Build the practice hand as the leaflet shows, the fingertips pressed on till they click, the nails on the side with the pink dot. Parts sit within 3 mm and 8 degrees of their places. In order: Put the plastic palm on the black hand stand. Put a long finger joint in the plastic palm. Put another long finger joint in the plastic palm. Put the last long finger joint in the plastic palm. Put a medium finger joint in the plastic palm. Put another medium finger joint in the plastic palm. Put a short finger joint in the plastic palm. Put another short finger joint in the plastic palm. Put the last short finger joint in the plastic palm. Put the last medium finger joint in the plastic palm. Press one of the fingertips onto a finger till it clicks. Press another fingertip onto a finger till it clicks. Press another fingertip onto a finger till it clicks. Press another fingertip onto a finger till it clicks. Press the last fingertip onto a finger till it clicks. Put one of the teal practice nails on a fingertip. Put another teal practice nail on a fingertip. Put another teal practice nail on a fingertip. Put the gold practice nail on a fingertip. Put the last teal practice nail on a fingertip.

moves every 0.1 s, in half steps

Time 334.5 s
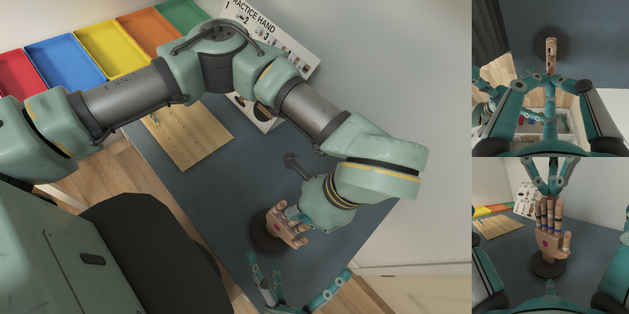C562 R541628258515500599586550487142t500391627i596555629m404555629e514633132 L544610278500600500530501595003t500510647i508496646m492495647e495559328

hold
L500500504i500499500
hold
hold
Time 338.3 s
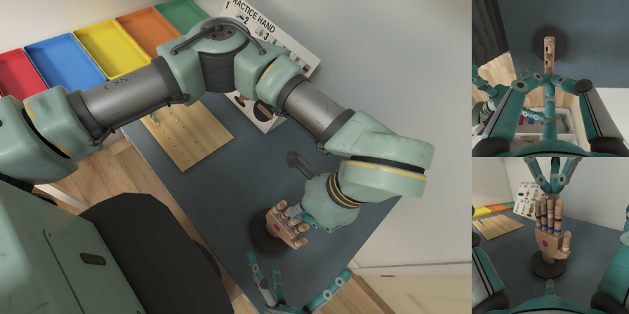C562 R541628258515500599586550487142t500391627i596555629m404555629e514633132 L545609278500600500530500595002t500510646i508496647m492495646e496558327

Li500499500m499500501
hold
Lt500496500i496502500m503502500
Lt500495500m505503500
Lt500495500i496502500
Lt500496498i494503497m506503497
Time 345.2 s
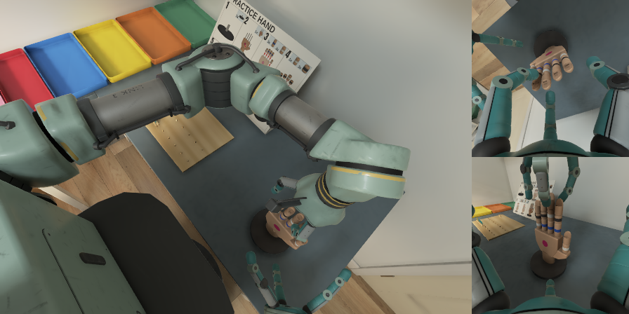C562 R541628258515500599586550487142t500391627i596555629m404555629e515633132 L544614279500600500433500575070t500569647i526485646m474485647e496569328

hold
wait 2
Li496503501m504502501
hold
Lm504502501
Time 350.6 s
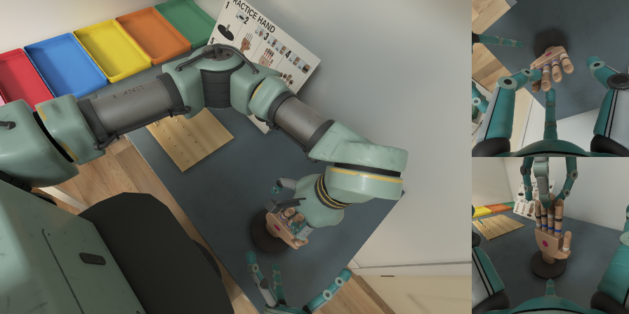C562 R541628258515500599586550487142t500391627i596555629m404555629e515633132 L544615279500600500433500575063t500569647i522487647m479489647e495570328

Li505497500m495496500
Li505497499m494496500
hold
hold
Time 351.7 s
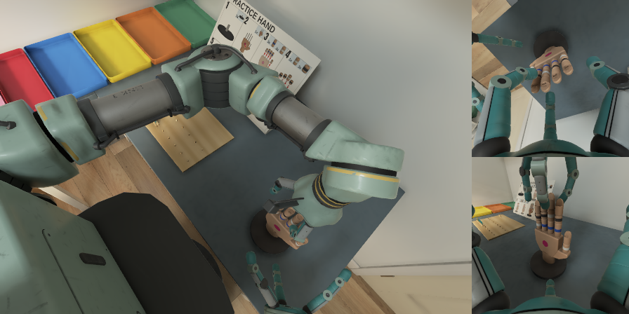C562 R541628258515500599586550487142t500391627i596555629m404555629e515633132 L543615280501600499432501574072t500569647i527484646m473484647e495570329

L485506515500492500500
L483508515500492500500
L485508513500492500500
L487504511500494500500
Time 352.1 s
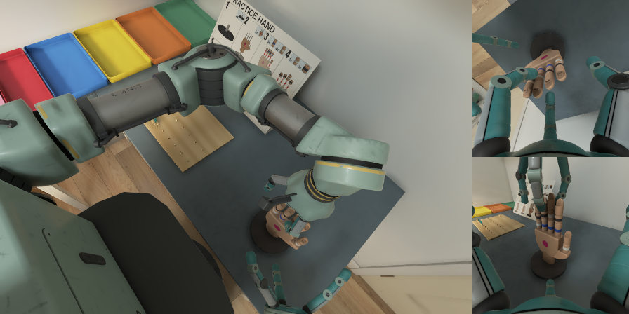C562 R541628258515500599586550487142t500391627i596555629m404555629e515633132 L541617282501600499429501570072t500569647i527484646m473484647e493572332

L492502508500496500500
L494500506
hold
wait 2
Li496503501m504503501
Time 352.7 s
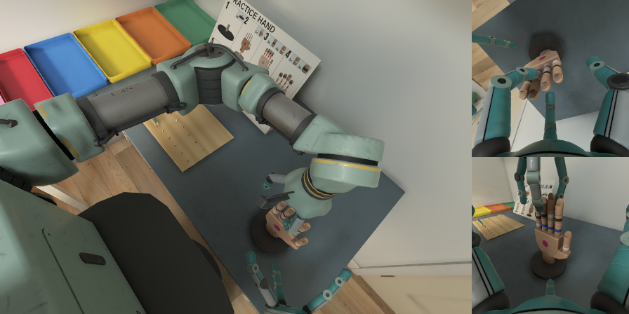C562 R541628258515500599586550487142t500391627i596555629m404555629e515633132 L540617283501600499428501569072t500569647i527484646m473484647e492573333

Lm504502501
Lm504502501
Li496502501m504502501
Li496502501m504502501
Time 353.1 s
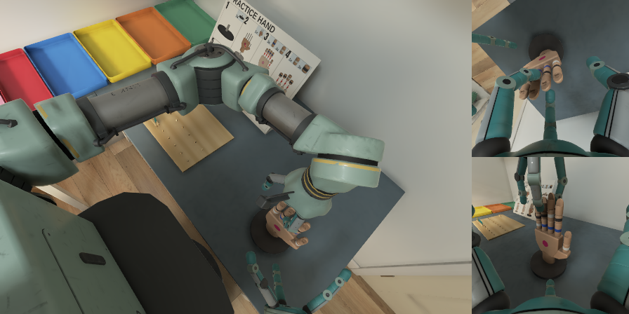C562 R541628258515500599586550487142t500391627i596555629m404555629e515633132 L540617283501600499428501569065t500569647i523487648m477487648e492573333

Li496502501m504503501
Li495503500m505503500
Li494503499m506504499
Li493504498m507504498
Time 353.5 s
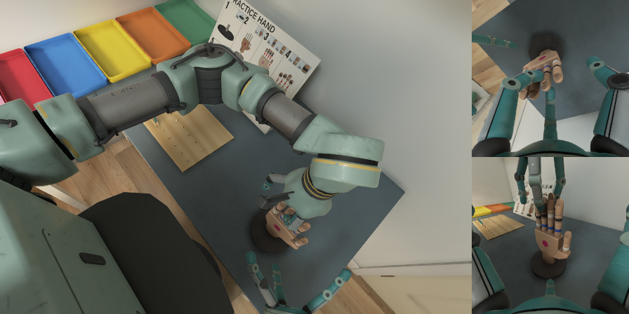C562 R541628258515500599586550487142t500391627i596555629m404555629e515633132 L540617283501600499428501569057t500569647i517490648m483490648e492573333

Li494504498m507504498
Li494504498
Li494503499m504502499
Li494502499m506502498
Li493502498m508502497
Li491502497m509502497
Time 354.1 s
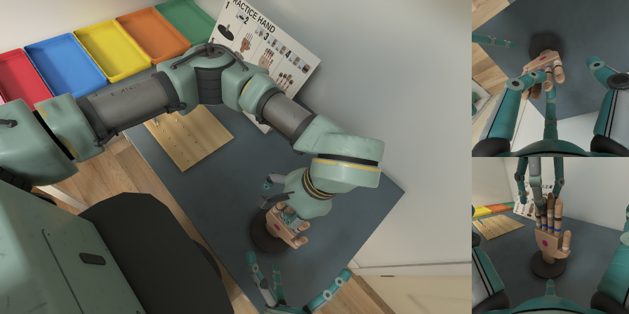C562 R541628258515500599586550487142t500391627i596555629m404555629e515633132 L540617283501600499428501569051t500569647i514493648m486493647e492573333

Li489502495m510501496
Lm511501496
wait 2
L498498502500504500500
L498498502500508500500
L496498500500512500500
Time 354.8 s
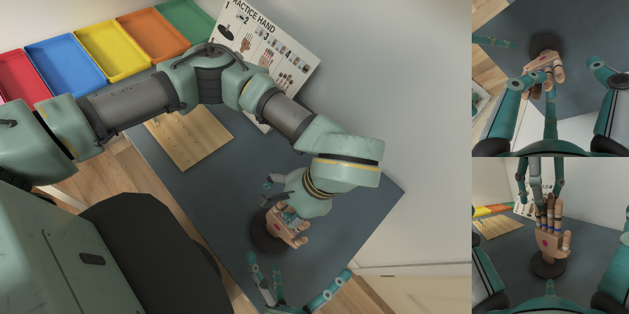C562 R541628258515500599586550487142t500391627i596555629m404555629e515633132 L540617283500600499429501571051t500569647i514493648m487493647e492573333

L496498500500512500500
L496498500500514500500
L498498502500514498500
L498496500500514498500
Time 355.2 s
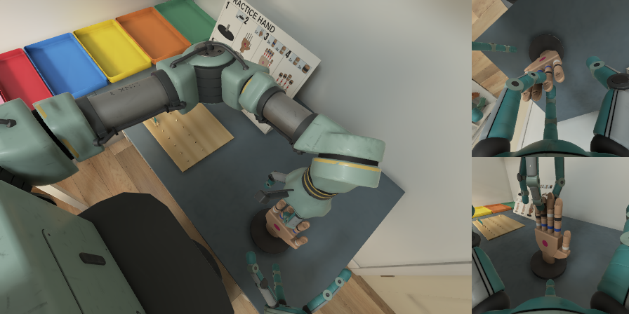C562 R541628258515500599586550487142t500391627i596555629m404555629e515633132 L540617283500600499436501577051t500569647i514492648m487494647e492572333

L498496500500512500500
L496496500500508500500
hold
L496498500
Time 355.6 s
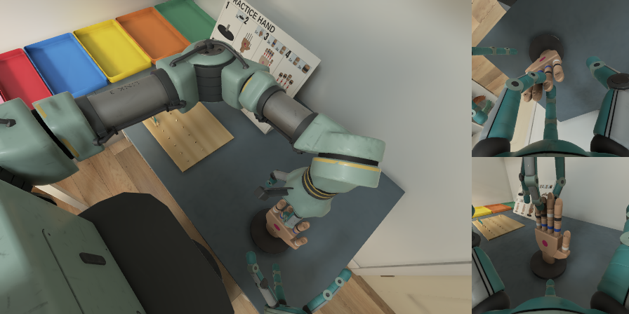C562 R541628258515500599586550487142t500391627i596555629m404555629e515633132 L540617283501600499440501580051t500569647i514492648m487494647e492571333

hold
hold
L496496500500506500500
L496496500500510500500
L498498500500512500500
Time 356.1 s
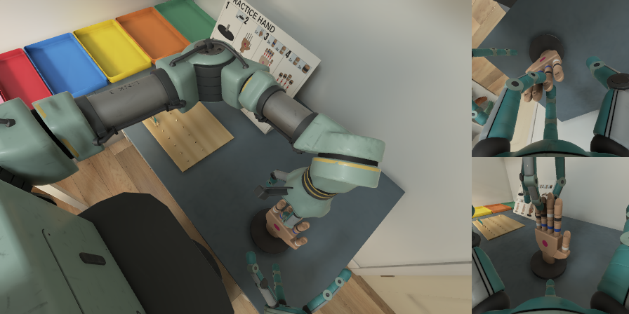C562 R541628258515500599586550487142t500391627i596555629m404555629e515633132 L540617283501600499443501582051t500569647i514492648m487494647e492571333

L498498500500512500500
L498498500500514500500
L498496500500514500500
hold
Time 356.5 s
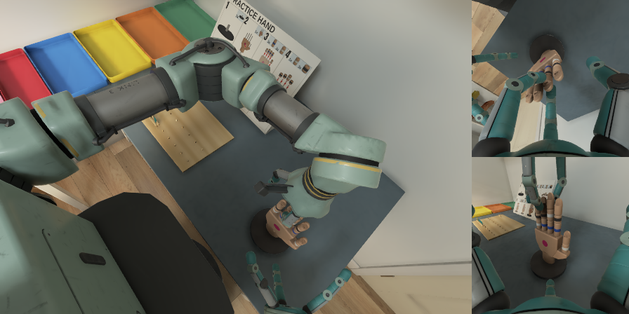C562 R541628258515500599586550487142t500391627i596555629m404555629e515633132 L540617283500600499450501587051t500569647i514492648m487494647e492570333

hold
hold
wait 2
Li504498499m496498499
hold
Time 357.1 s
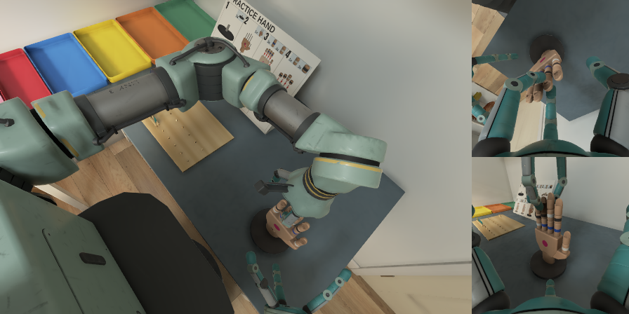C562 R541628258515500599586550487142t500391627i596555629m404555629e515633132 L540617283500600499451501587053t500569647i515491647m485493647e492570333

Li504498499
Li504498499m496498499
L496498500i505497500m496497500
Li505497500m496496500
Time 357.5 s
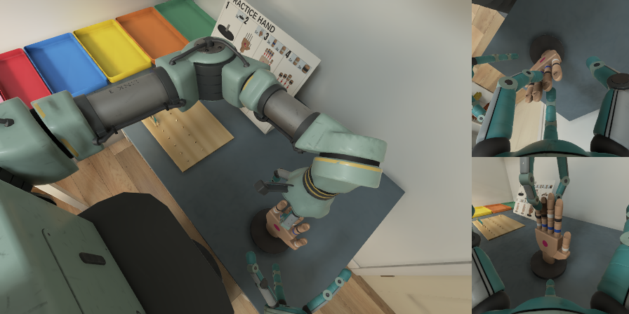C562 R541628258515500599586550487142t500391627i596555629m404555629e515633132 L540617283500600499451501587060t500569647i520488646m481491646e492570333

Li506497500m495496500
Li506497500m495496500
Li505497500m494496500
Lm494496500
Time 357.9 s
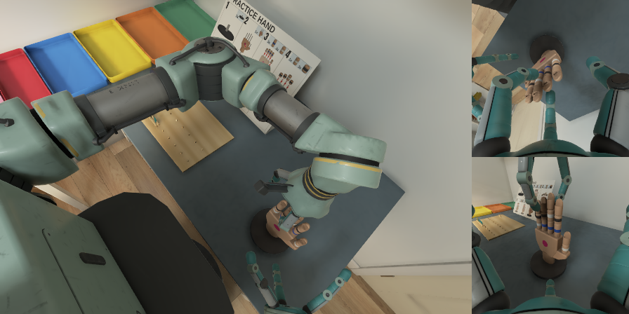C562 R541628258515500599586550487142t500391627i596555629m404555629e515633132 L540617283500600499451501587069t500569647i526485646m475486646e492570333

Li502499500
hold
hold
L498492502
L498486502
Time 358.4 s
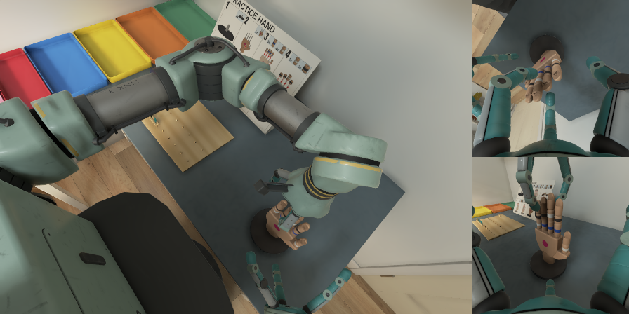C562 R541628258515500599586550487142t500391627i596555629m404555629e515633132 L540617283500600499451501587073t500569647i528484647m472484646e492570333

L498476502502502498500
L496466500502504498500
L494456502502506500500
L492452504500508500500
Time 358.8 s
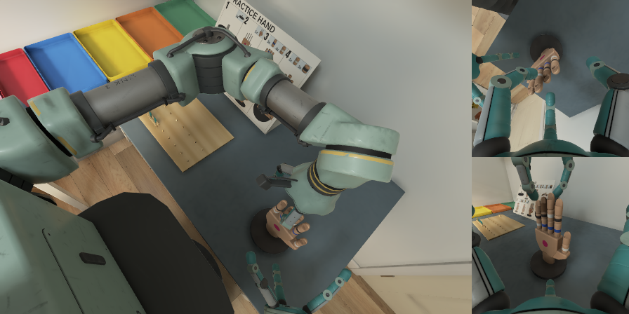C562 R541628258515500599586550487142t500391627i596555629m404555629e515633132 L540611284501600500454500589073t500569647i528484647m472484646e492565333

L492464506500518500500
L492478506500528500500
L494490504500534500500
L494492502500536500500
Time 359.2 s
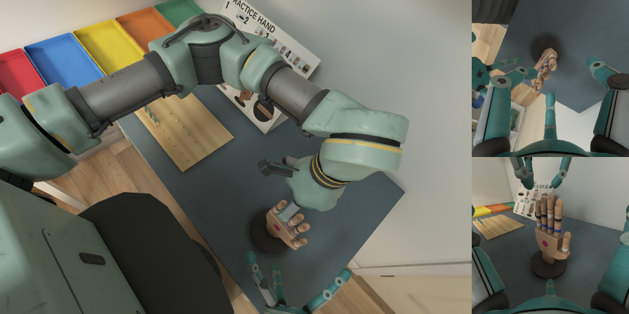C562 R541628258515500599586550487142t500391627i596555629m404555629e515633132 L539607284501600500470500595073t500569647i528484647m472484646e491561334

L494494502500536500500
L494494504500538500500
L494494506500538500500
L494494506500538500500
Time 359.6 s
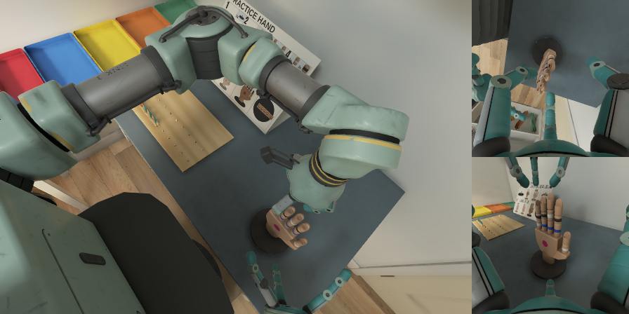C562 R541628258515500599586550487142t500391627i596555629m404555629e515633132 L539606285500600500494500600073t500569647i528484647m472484646e490558334

L492494506500536500500
L492494504500536500500
L492494504500532500500
L492494504500530500500e498498502
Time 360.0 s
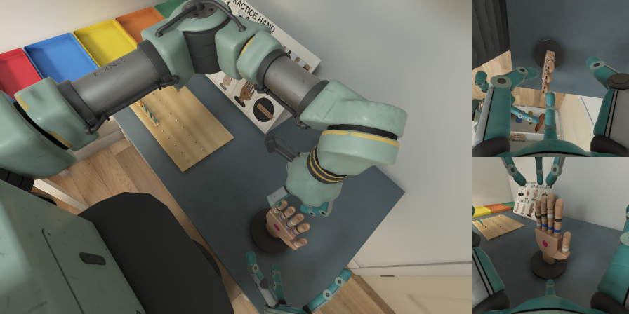C562 R541628258515500599586550487142t500391627i596555629m404555629e515633132 L538606286500600500517500599073t500569647i528484647m472484646e489556335

L494496504500524500500
L496496502500520500500
L496496502500514500500
hold
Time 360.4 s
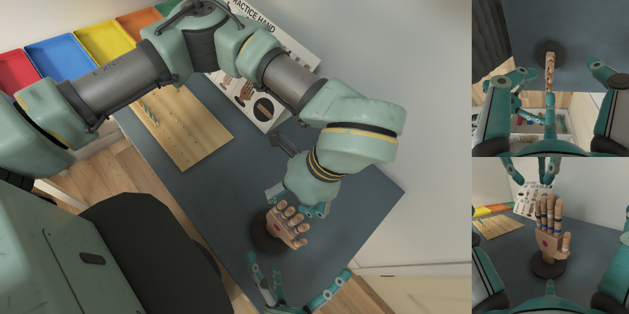C562 R541628258515500599586550487142t500391627i596555629m404555629e515633132 L537605286500600500529500596073t500569647i528484647m472484646e488556336

L496498502500504498500
hold
hold
hold
L492498504t500483500i496502500m506503500
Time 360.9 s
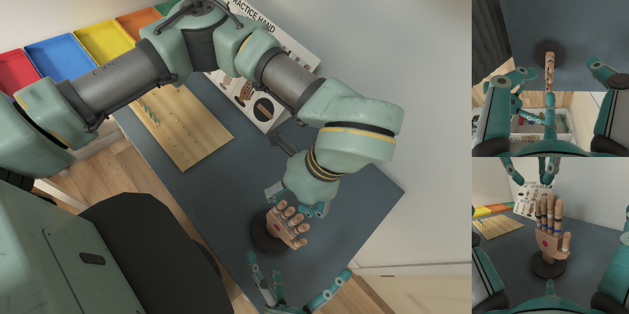C562 R541628258515500599586550487142t500391627i596555629m404555629e515633132 L537605286501600500530500595073t500569647i528484647m472484646e488556336

L487498509500502500500t500479500m508505500
L479496517500504500500t500481500i496502500m505503501
L470496526500504500500t500488500i496503500m503502501
L460498536500506500500t500488500i496503500m502501500
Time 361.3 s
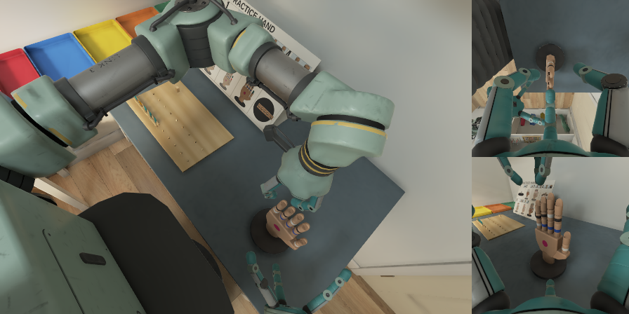C562 R541628258515500599586550487142t500391627i596555629m404555629e515633132 L534605289501600500532500595051t500548647i523486647m478487647e485555339

L451502545500508500500t500488500
L440504557500510500500t500488500
L432504566500512502500t500488500
L424506572500512502500t500487500
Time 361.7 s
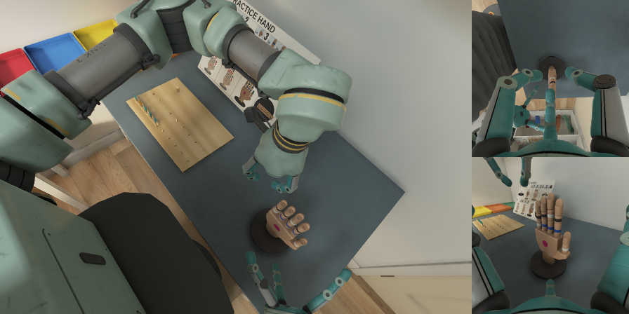C562 R541628258515500599586550487142t500391627i596555629m404555629e515633132 L524606299501600500538500593038t500534647i520489646m479488646e474556348

L419508573500514500500t500498499i497501499m503502499
L415512573500514500500t500495498i491505497m509505497
L413516573500514500500t500498500i499500500m501500500
L415520573500514502500t500491498i494503497m506503497
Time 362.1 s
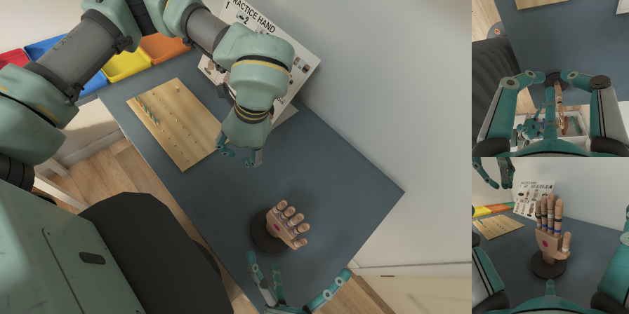C562 R541628258515500599586550487142t500391627i596555629m404555629e515633132 L509609313501600500546500589025t500526646i515491645m484491645e456557358

L415524573502514502500t500487496i490506494m510506494
L417524573502514502500t500501500i502499501m498499501
L417524573500514500500t500503502i507496503m493496503
L416524571500514500500
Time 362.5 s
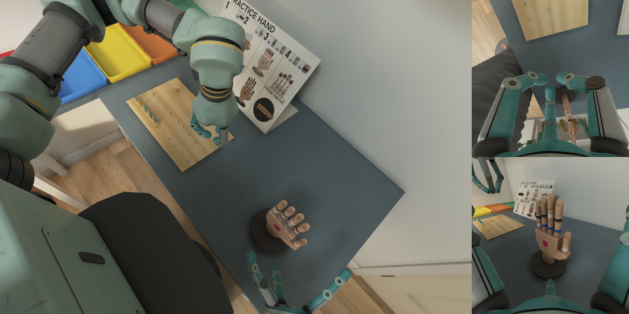C562 R541628258515500599586550487142t500391627i596555629m404555629e515633132 L493614327500600500554500584021t500522645i514492644m485491644e434559364

L412526567500514500500
L412524565500514500500m498499501
L416524565500514502500
L416526567502514500500
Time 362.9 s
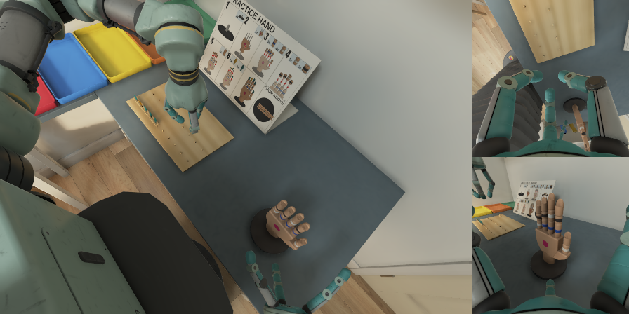C562 R541628258515500599586550487142t500391627i596555629m404555629e515633132 L477619340500600499562500579030t500523646i520489646m480488646e411562365

L414530569502514500500
L412532569502514500500
L412530569500514502500
L416530569500514502500
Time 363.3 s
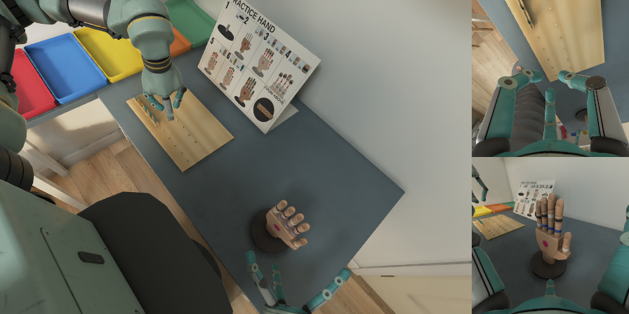C562 R541628258515500599586550487142t500391627i596555629m404555629e515633132 L461625353500600500569500573030t500524647i520489646m480488647e391565360

L420532569500514500500
L426542562502514500500
L435552550502512500500
L452560535
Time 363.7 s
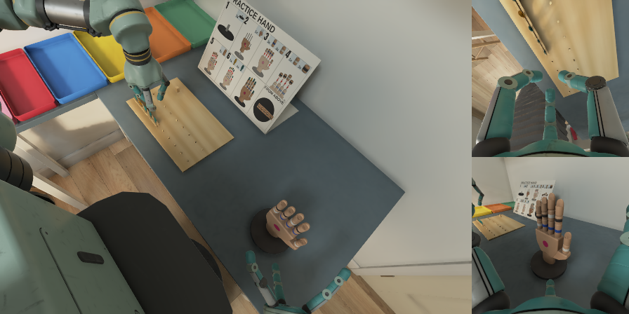C562 R541628258515500599586550487142t500391627i596555629m404555629e515633132 L447633365500600499575500566030t500524647i520489646m480488647e378568354

L468564524
L483562511
L490558503
L496548498
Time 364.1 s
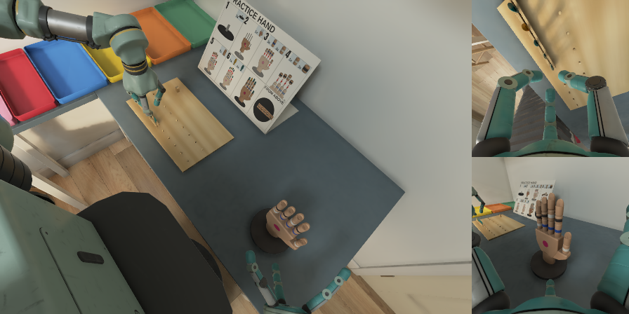C562 R541628258515500599586550487142t500391627i596555629m404555629e515633132 L442645369500600500575500566030t500523647i520489646m480488647e376570353

L500538498
L502524498
L502512498
L502504496
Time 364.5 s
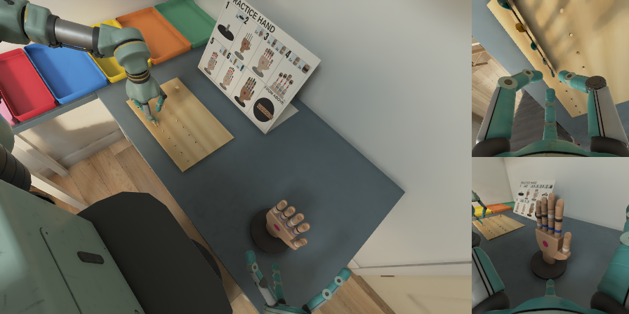C562 R541628258515500599586550487142t500391627i596555629m404555629e515633132 L442651369500600500575500566030t500523647i520489646m480488647e377572354

hold
hold
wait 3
L500496498
L502496496
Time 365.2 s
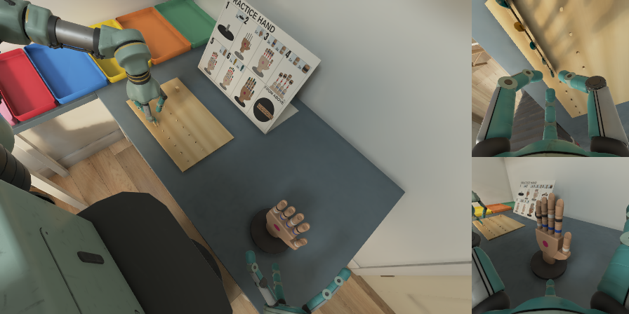C562 R541628258515500599586550487142t500391627i596555629m404555629e515633132 L443652369500600500575500566030t500523647i520489646m480488647e377572354

hold
hold
hold
L498500498
L498502500
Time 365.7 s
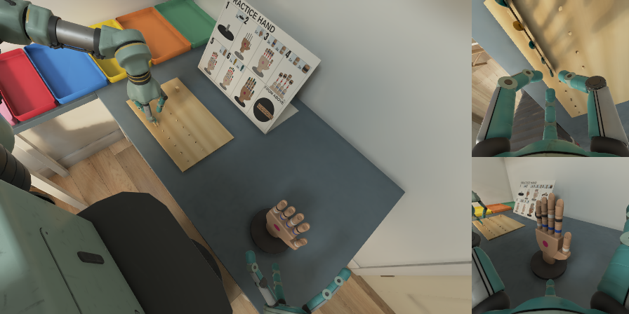C562 R541628258515500599586550487142t500391627i596555629m404555629e515633132 L443652369500600500575500566030t500523647i520489646m480488647e377572354

L498508500
L500512498
L500516496
L500516496
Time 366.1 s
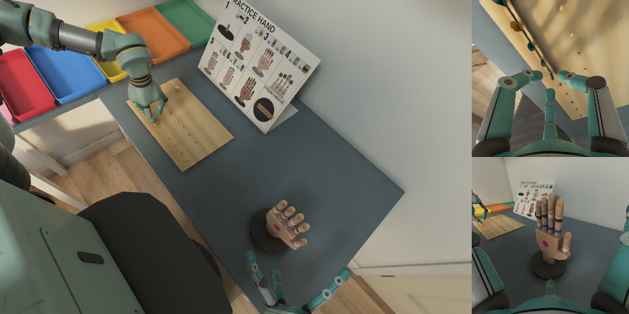C562 R541628258515500599586550487142t500391627i596555629m404555629e515633132 L443655369500600500575500566030t500523647i520489646m480488647e378572354

L498514496
L498512496
L498508498
L498504498
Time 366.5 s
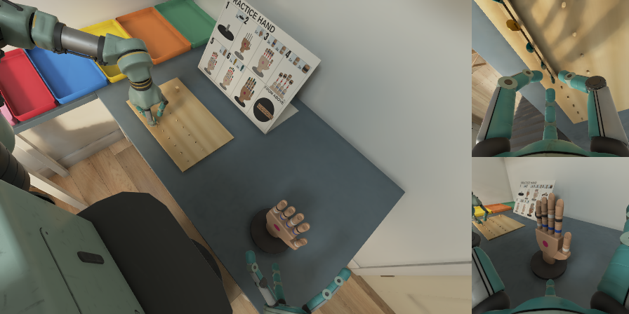C562 R541628258515500599586550487142t500391627i596555629m404555629e515633132 L443657368500600500575500566030t500523647i520489646m480488647e378573354

hold
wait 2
Lt500495500i497502500m504502500
L500498498
L500500496t500495500i496502500m504503500
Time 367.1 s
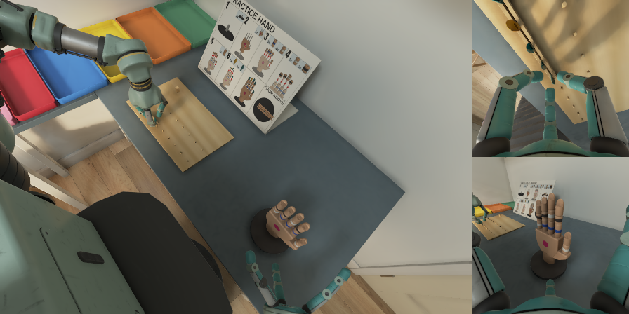C562 R541628258515500599586550487142t500391627i596555629m404555629e515633132 L442658368500600500575500566025t500520647i518490646m482490647e378573354

Lt500495500i496502500m505503500
Lt500495500i496502500
Lt500495500i496502500m505503500
Lt500495500i496502500m505503500
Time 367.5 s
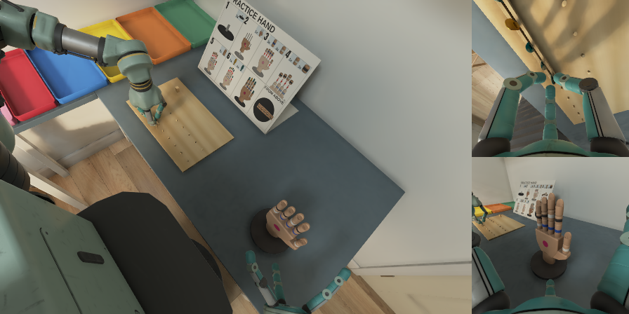C562 R541628258515500599586550487142t500391627i596555629m404555629e515633132 L442658368500600500575500566014t500514647i514492646m487493647e379573354

Lt500495500i496502500m505503500
Lt500495500i496502500m505503500
Lt500495500i496503500m505503500
Lt500495500i496503500m505503499
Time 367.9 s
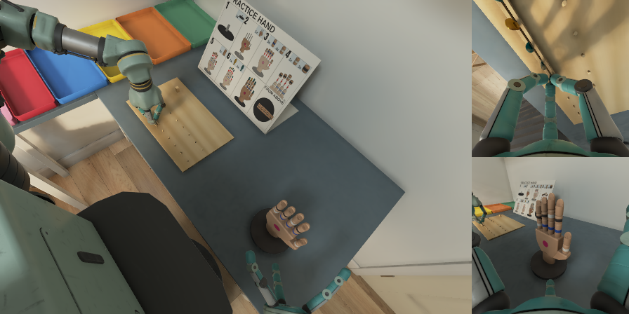C562 R541628258515500599586550487142t500391627i596555629m404555629e515633132 L442658368500600500575500566004t500509647i510494647m492495647e379573354

Lt500501500i496503500m501500499
Lt500497498i497502498m505503497
Lt500493496i493504495m509506494
Lt500489495i491505494m512508493
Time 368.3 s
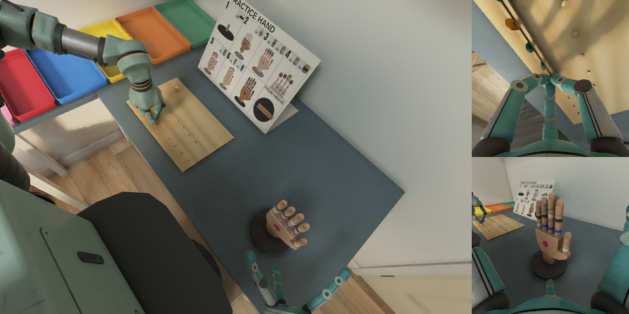C562 R541628258515500599586550487142t500391627i596555629m404555629e515633132 L442658368500600500575500566001t500509647i508495647m493496647e379573354

Lt500490495i491505494
Lm510507494
L498494498m509508494
L498492498i492506495
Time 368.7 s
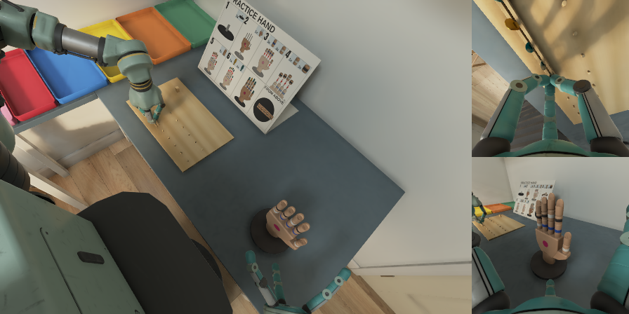C562 R541628258515500599586550487142t500391627i596555629m404555629e515633132 L442658368500600500575500566000t500508647i507495646m494496647e378573354

L498484500
L500476498
L500464498
L500456496
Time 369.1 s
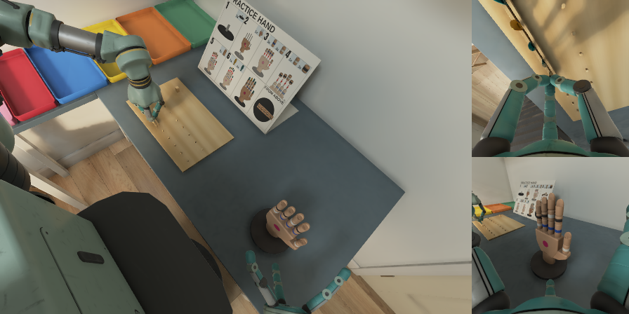C562 R541628258515500599586550487142t500391627i596555629m404555629e515633132 L442654368500600500575500566000t500508647i507495646m494496647e377572354

L500448498
L500442498
L504434494
L511426491i494507495m508509494
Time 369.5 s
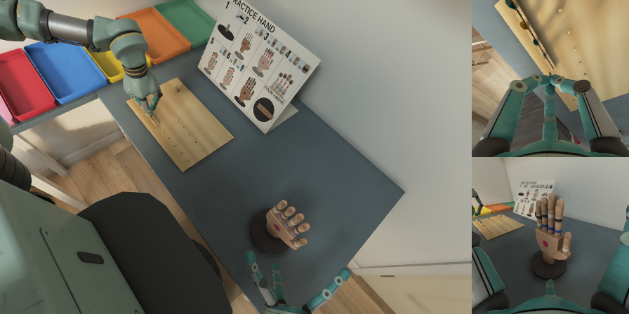C562 R541628258515500599586550487142t500391627i596555629m404555629e515633132 L443644368500600500575500566000t500508647i507495646m494496647e376570353

L523418479
L536416466
Re502502502 L551420451e541478523
L560428441
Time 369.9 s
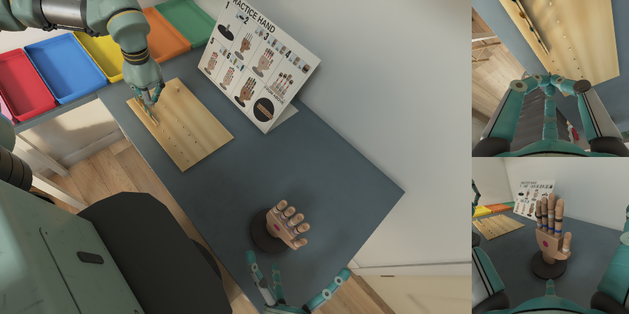C562 R541628258515500599586550487142t500391627i596555629m404555629e515633132 L449629363500600500575500566000t500508647i507495645m494496647e379567355

L568438436
L576450430
L580460429
L580464429
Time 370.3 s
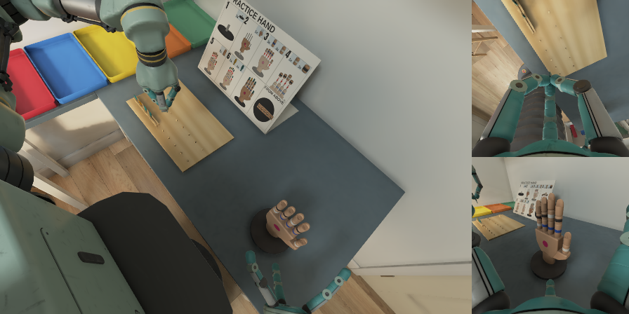C562 R541628258515500599586550487142t500391627i596555629m404555629e515633132 L463620351500600500575500566000t500508647i507496645m494496647e394563361

L578464429
L577462426i495506496m508509494
L579460425e614472511
L583460425
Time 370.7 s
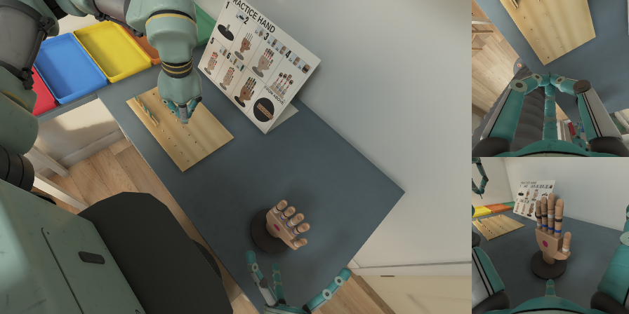C562 R541628258515500599586550487142t500391627i596555629m404555629e515633132 L478613337500600500575500566000t500508647i507496645m494496647e414559365

L583462425500498500500
L581464425
L581466425
L579468427
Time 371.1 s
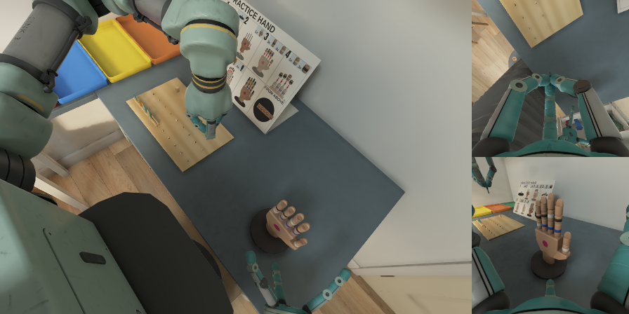C562 R541628258515500599586550487142t500391627i596555629m404555629e515633132 L494606323499600501575500566000t500508647i507496645m494496647e437554363

L581470427
L581474427
L581476425
L581476421t500490494i496506497m507510494
